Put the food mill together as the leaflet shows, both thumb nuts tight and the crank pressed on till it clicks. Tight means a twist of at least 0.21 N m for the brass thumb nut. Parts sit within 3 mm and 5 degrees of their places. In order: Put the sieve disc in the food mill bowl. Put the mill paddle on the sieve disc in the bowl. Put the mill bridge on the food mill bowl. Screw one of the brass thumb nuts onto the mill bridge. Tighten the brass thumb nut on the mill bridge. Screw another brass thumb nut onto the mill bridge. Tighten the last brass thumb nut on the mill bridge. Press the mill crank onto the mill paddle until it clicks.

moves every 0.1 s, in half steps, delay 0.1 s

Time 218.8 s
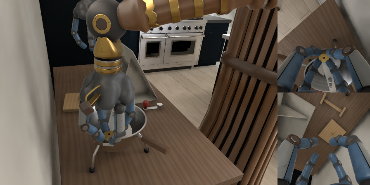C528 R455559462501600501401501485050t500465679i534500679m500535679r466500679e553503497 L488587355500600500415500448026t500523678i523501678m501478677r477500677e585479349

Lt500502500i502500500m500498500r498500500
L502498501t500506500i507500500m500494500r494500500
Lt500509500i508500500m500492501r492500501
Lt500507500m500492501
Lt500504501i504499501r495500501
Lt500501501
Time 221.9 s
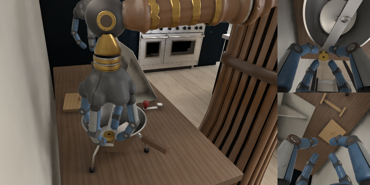C528 R455559462501600501401501485050t500465679i534500679m500535679r466500679e553503497 L487586354500600500515500599045t500533679i533500679m501468678r468500678e588491372

L504498501500402500500
L502498501500404500500
L502498499500402500500
L502498501498402499500e492498506
L502498501498402499500
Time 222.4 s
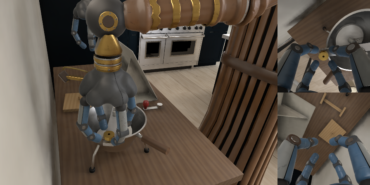C528 R455559462501600501401501485050t500465679i534500679m500535679r466500679e553503497 L488586354501600501429500571045t500533679i533500679m501468678r468500678e587492377

L502498499500410500500
L504498501500426500500
L503502503498448499500
L502506501498474499500
L502508501
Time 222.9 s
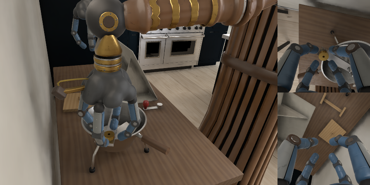C528 R455559462501600501401501485050t500465679i534500679m500535679r466500679e553503497 L488587354501600501402501518045t500533679i533500679m501468678r468500678e587493379

L502504501499500502500
hold
hold
Lt500499500i499500500r501500500
Lt500495500i495500500m499504500r504500500
hold
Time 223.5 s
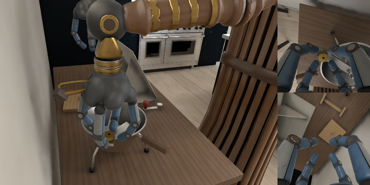C528 R455559462501600501401501485050t500465679i534500679m500535679r466500679e553503497 L488587354500600500402500518044t500532679i532500679m501468678r468500678e587493379

Lt500495500i495500500r504500500
Lt500495500i495500500m500504500r504500500
Lt500495500i495500500m500504500r504500500
Lt500495500i495500500r504500500
Lt500495500i495500500m500504500r504500500
